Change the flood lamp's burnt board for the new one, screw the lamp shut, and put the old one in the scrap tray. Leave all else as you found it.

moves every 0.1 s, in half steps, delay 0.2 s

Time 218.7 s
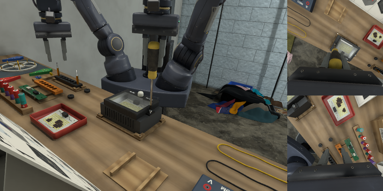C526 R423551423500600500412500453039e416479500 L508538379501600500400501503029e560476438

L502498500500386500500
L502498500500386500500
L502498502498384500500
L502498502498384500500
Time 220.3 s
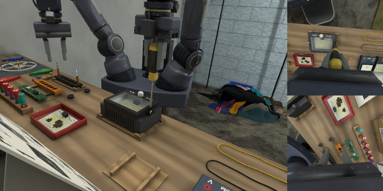C526 R423551423500600500412500453039e416479500 L509539379500600500571500429029e549473446

L500510502502620500500
L502510502500620500500
L502510502500620500500
L500510502502618500500
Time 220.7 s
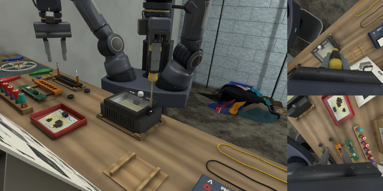C526 R423551423500600500412500453039e416479499 L509540379500600500494500400029e552473444

L500510502502618500500
L501510504500620500500
L503510503500618500500
L503510503500618500500
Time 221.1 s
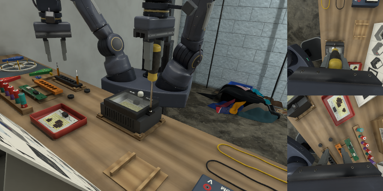C526 R423551423500600500412500453039e416479499 L508540379501600500420500440029e555474442

L503510503502622500500
L503510503502618500500
L503510503502620500500
L503510503502620500500
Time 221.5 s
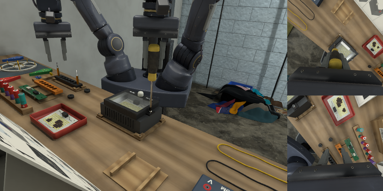C526 R423551423500600500412500453039e416479499 L508540379501600499402501522029e558475440

L503510503502620500500
L503510503502620500500
L505510503502620500500
L505510503502620500500
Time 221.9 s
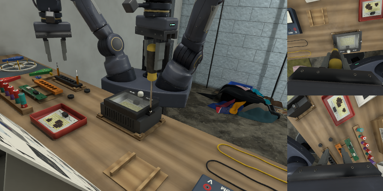C526 R423551423500600500412500453039e416479500 L508540380501600499453501588029e560476438

L505510503502618500500
L505510503502620500500
L504510501502618500500
L504510501502618500500
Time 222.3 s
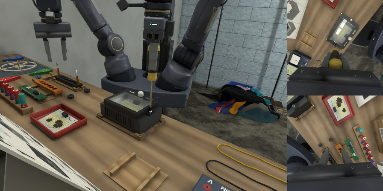C526 R423551423500600500412500453039e416479500 L508540380500600499538501593029e563477436

L504510501502618500500
L504510501502620500500
L502510502502622500500
L502510500502618498500
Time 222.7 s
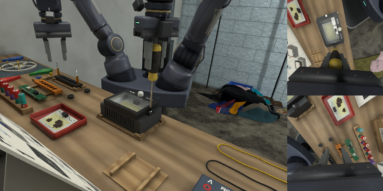C526 R423551423500600500412500453039e416479500 L509540380499600499595501531029e566479434

L502510500502616500500
L502510500502600500500
L502510502502580500500
L502510502502556500500e512514481
